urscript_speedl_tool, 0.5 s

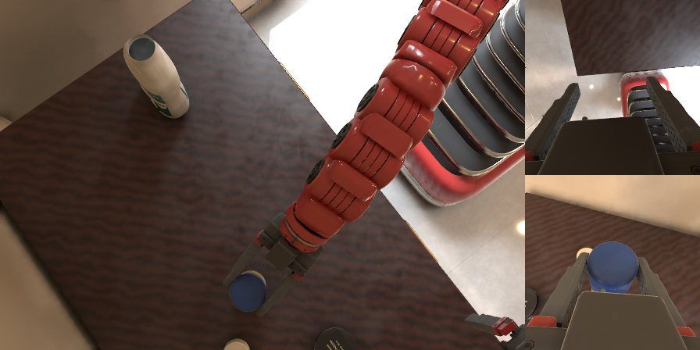R -18 833 -43, -53 59 -61, -75 0 66, 55. L 319 749 -113, 0 100 0, -60 0 80, 80. Camera 1035, 1 99 16, 100 -1 0

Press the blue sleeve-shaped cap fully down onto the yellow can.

speedl(in_tool([-0.005, 0.000, 0.001, 0.00, 0.00, 0.00]), a=5) # right
rq_move(111) # right
speedl(in_tool([-0.002, 0.001, -0.001, 0.00, 0.00, 0.00]), a=5) # left
rq_move(0) # left
